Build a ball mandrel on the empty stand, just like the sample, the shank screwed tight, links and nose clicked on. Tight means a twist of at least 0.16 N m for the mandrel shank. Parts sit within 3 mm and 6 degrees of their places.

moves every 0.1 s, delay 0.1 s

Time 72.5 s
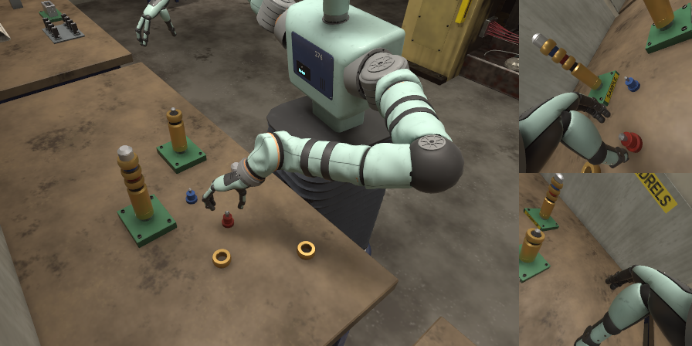C543 R431608509501600501425501434080t513490603i518589604m503589605e476575592 L486659392493600499600507504051t513493605i520429605m506429605e575595358

L501506501
L501514501e495506500
L501518500
L501518500
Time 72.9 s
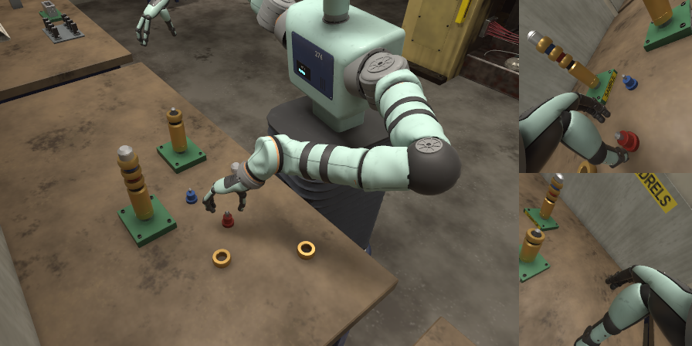C543 R431608509501600501425501434080t513490603i518589604m503589605e476575592 L486662392493600499600507504051t513493605i520429605m506429605e574597358

L501515501
L501510500
L501504500
hold
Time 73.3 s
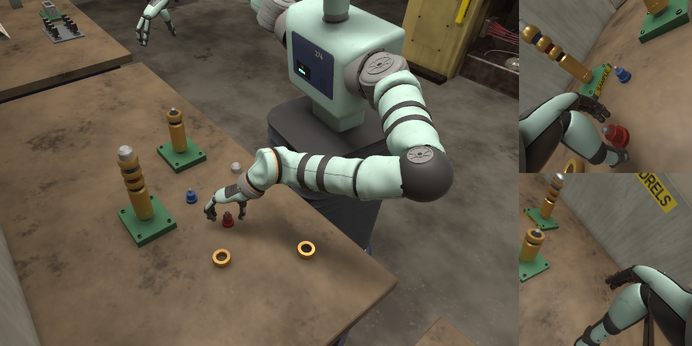C543 R431608509501600501425501434080t513490603i518589604m503589605e476575592 L486670392493600499600507504051t513493605i520429605m506429605e573601358

hold
L501499501500501500500t500494500i500506500m500506500
L501499500t500489500i500512500m500511500
Lt500488500i500512500m500512500
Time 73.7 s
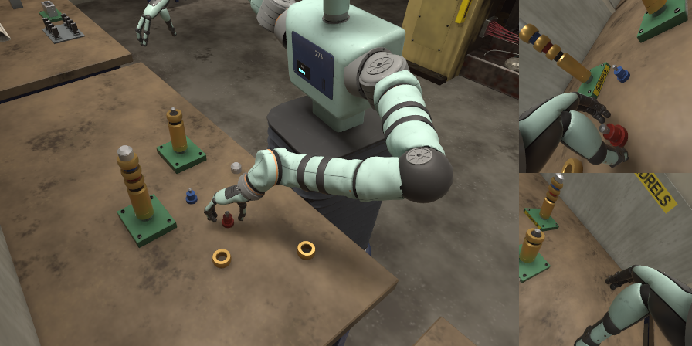C543 R431608509501600501425501434080t513490603i518589604m503589605e476575593 L486670392493600499600507503047t513490605i520432605m506431605e573601358

Lt500489500i500512500m500512500
Lt500490500i500512500m500512500
Lt500490500i500508500m500508500
Lt500496500i500505500m500506500
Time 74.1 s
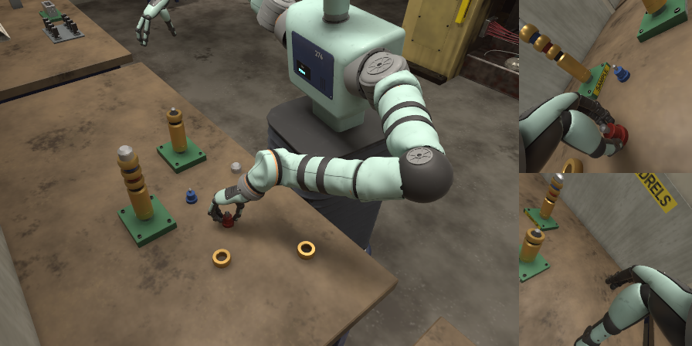C543 R431608509501600501425501434080t513490603i518589604m503589605e476575592 L486670392493600499600507503022t513479605i520445605m506444605e573601358

L501496500t500496499i500503499m499502499
L501488501t501485494i499508497m499508496
L499478504t503474489i498513495m499512494
L494466511t503474489
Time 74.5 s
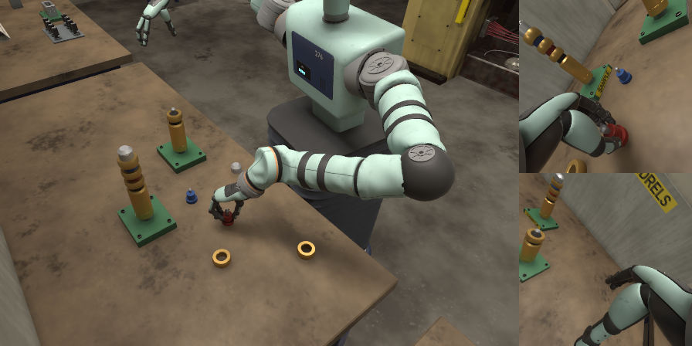C543 R431608509501600501425501434080t513490603i518589604m503589605e476575592 L486667392493600499600507503015t513476604i520449605m505448605e573600358

L489457520t503473489i497514495m499513494
L485457529t503473488i497514494
L481461534500501500500t503474488
L479464537500502500500t503475489
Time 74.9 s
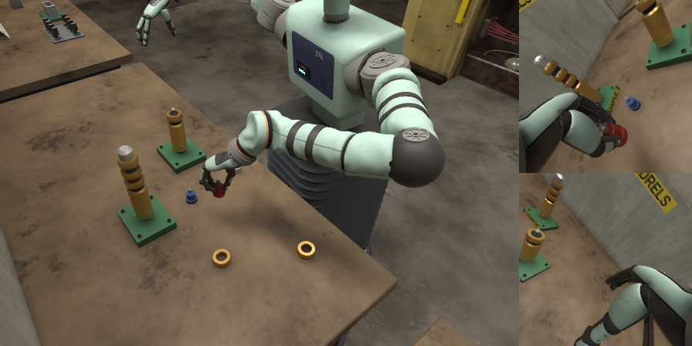C543 R431608509501600501425501434080t513490603i518589604m503589605e476574592 L480650402493600499600507503013t513474604i520449605m504448605e567593359

L478468539500502500500e459484513
L477471541500502500500t502477490i497513495m501512494e457483517
L476473542500502500500
L476474542500502501500
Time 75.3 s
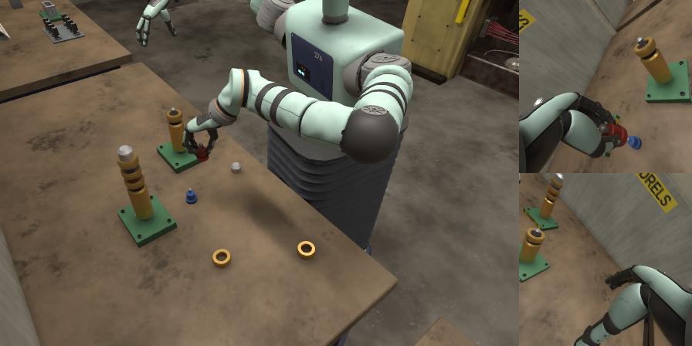C543 R431608509501600501425501434080t513490603i518589604m503589605e476575592 L470637419494600499600506500013t513475604i520449605m505448605e550586364

L475477543500502501500
L475479544
L475482544500502501500
L475486543
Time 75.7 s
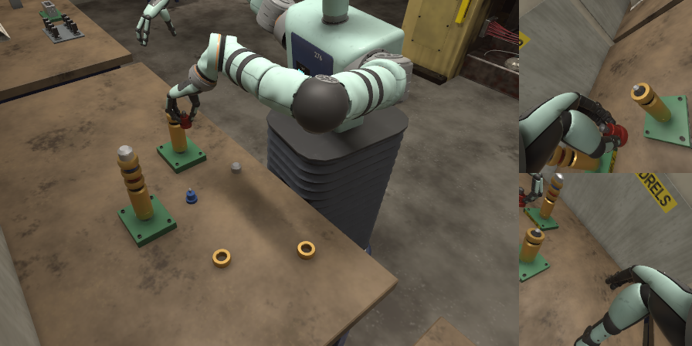C543 R431608509501600501425501434080t513490603i518589604m503589605e476575592 L458627439494600499600506497014t513475604i520449605m506448605e531580376

L477490540
L484498530
L491505519
L497504508
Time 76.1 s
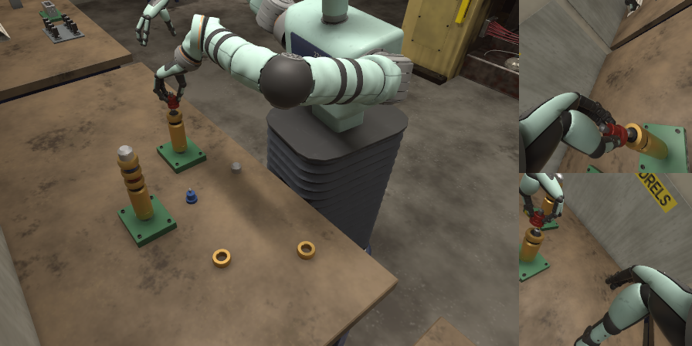C543 R431608509501600500425501434080t513490603i518589604m503589605e476575592 L448626454494600499600506496014t513475604i520449605m506448605e518577391

hold
hold
hold
hold
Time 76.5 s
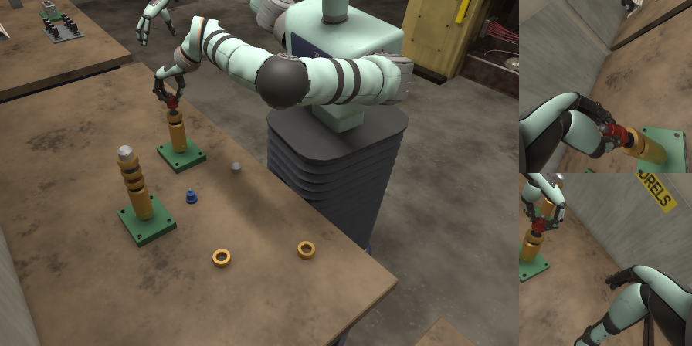C543 R431608509501600501425501434080t513490603i518589604m503589605e476575592 L448627455493600499600507496014t513475604i520449605m506448605e517578393

hold
hold
L502498499
hold
hold
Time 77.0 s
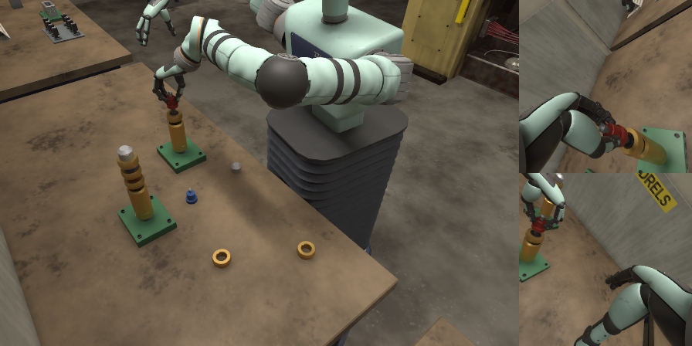C543 R431608509501600500425501434080t513490603i518589604m503589605e476575592 L448627455493600499600507496014t513475604i520449605m506448605e517578392

hold
L502499500
L501501500
L501502500
L501503500
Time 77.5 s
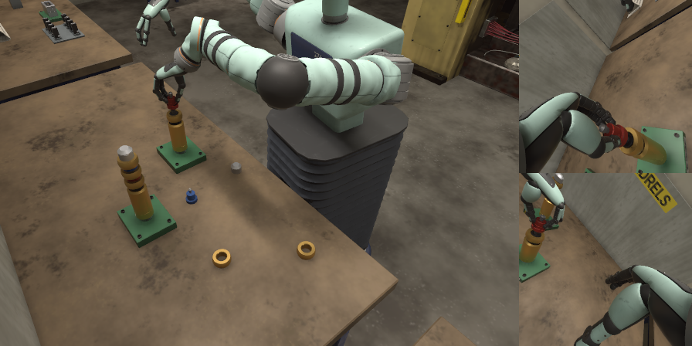C543 R431608509501600500425501434080t513490603i518589604m503589605e476575592 L447627455493600499600507496014t513475604i520449605m506448605e517579392

L501503500
L502503499
L502503499
L502503500
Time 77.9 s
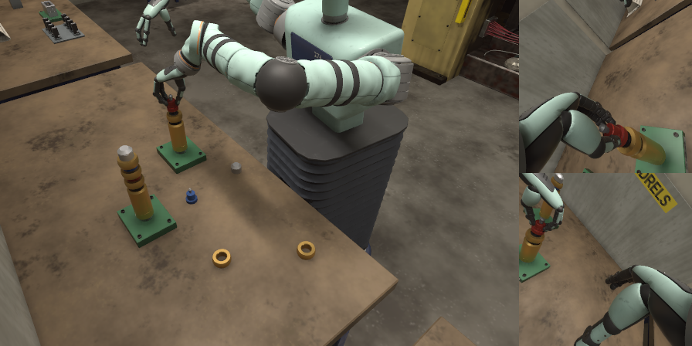C543 R431608509501600500425501434080t513490603i518589604m503589605e476575592 L447629455493600499600507496014t513475604i520449605m506448605e516580392

L502504500
L501504500
L501503500
L502503500
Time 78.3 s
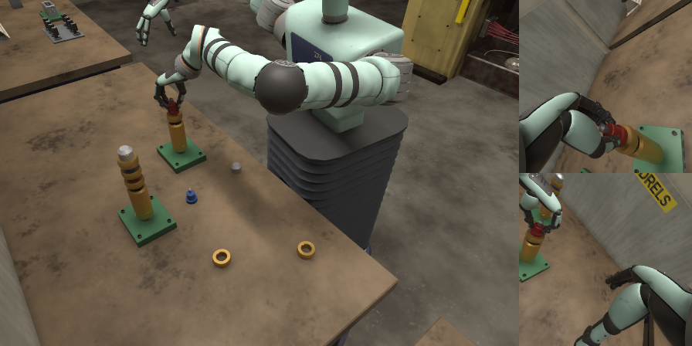C543 R431608509501600500425501434080t513490603i518589604m503589605e476575592 L447631455493600499600507496014t513475604i520449605m506448605e516581392

L502504499
L501504500
L501503500
L501500500t503475489
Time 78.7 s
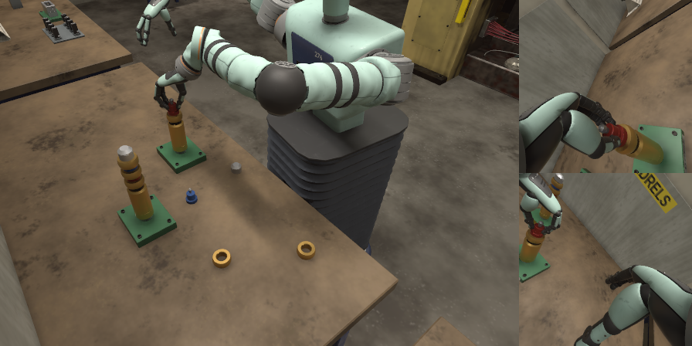C543 R431608509501600500425501434080t513490603i518589604m503589605e476575592 L447632455493600499600507496014t513475604i520450605m506449604e516582392

L501498500
L502496499
hold
hold
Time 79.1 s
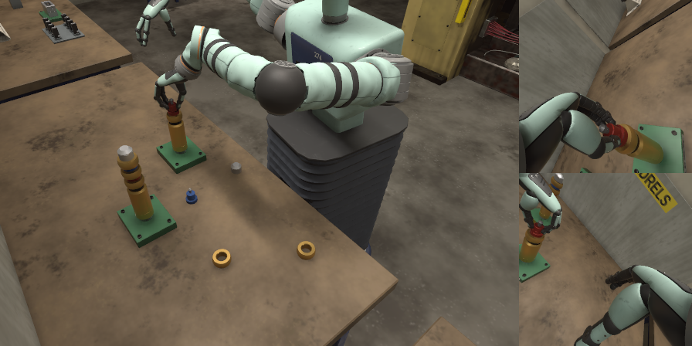C543 R431608509501600500425501434080t513490603i518589604m503589605e476575592 L447632455493600499600507496014t513475604i520449605m506448605e516582392

hold
L501498500t502484495i498508498m499508497
Lt500497500i500501500m500501500
L501498500500499500500t500501500i500499500m500499500
L501499500t500501500i500499500m500498500
Lt500501499i500498499m500498499
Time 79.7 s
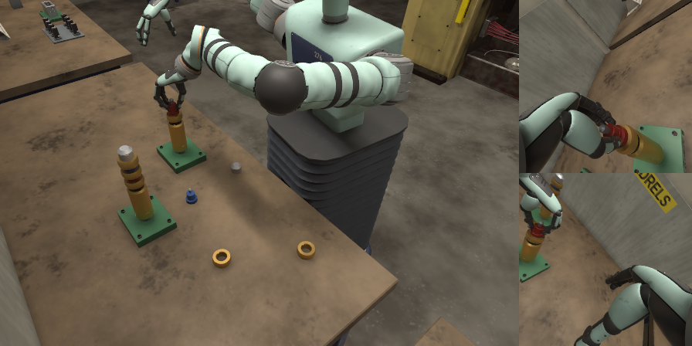C543 R431608509501600500425501434080t513490603i518589604m503589605e476575592 L447632455493600499600507497016t513477604i520448605m506447605e516581392

L502499499500499500500t500502500i500497500m500497500
Lt500507500i500491500m500492500
L502496500t500512500i500486500m500487500
L502489500t500516500i500483500m500483500
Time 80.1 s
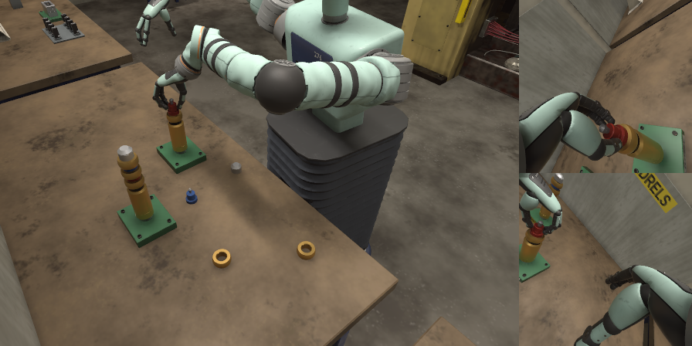C543 R431608509501600500425501434080t513490603i518589604m503589605e476575592 L447632455493600499600507498023t513479604i520445605m506444605e516581392

L502481499i500486500m500486500
L505477493
L508477484
L513486470500499500500
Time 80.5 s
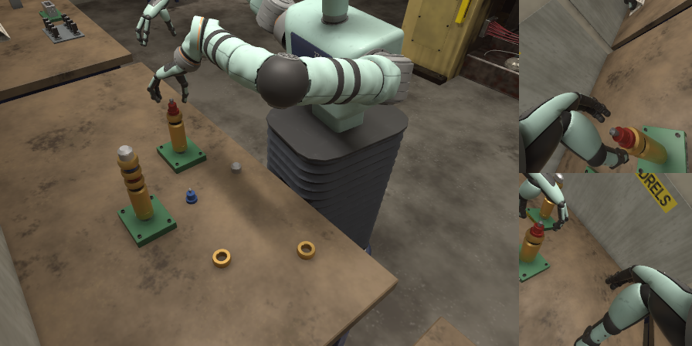C543 R431608509501600500425501434080t513490603i518589604m503589605e476575592 L448625454493600499600507498055t513494604i521427605m506427605e517577392

L518496458500498499500
L521503452500498499500
L521507452500497499500
L520509453500496499500
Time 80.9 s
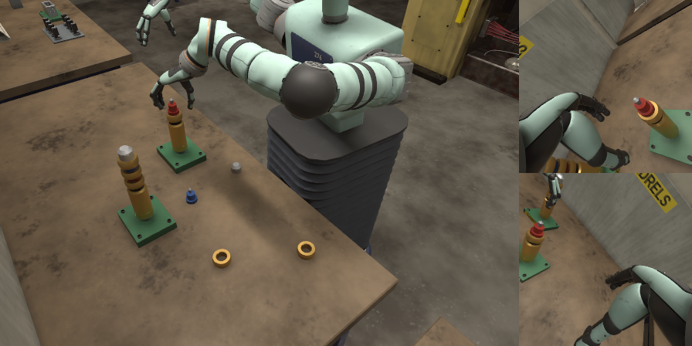C543 R431608509501600500425501434080t513490603i518589604m503589605e476575592 L455623438493600499600507500057t513495604i520426605m506426605e529577379

L520510453500496499500
L520511453500495498500
L520512453500495498500
L520514453500495499500
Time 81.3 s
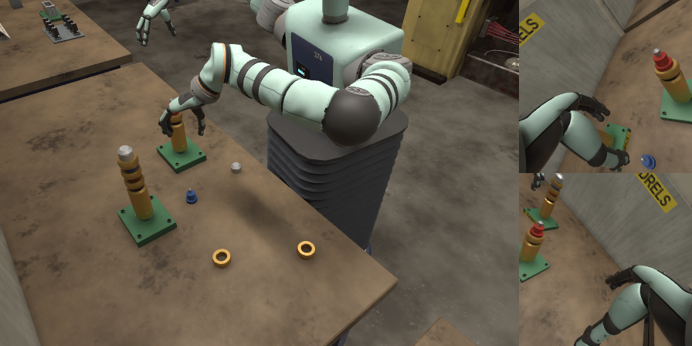C543 R431608509501600500425501434080t513490603i518589604m503589605e476575593 L463628417495600499600505506057t513495604i520426605m506426605e544581368

L519515454500495499500
L519516454500496498500
L519518454500496498500
L518520456499495499500
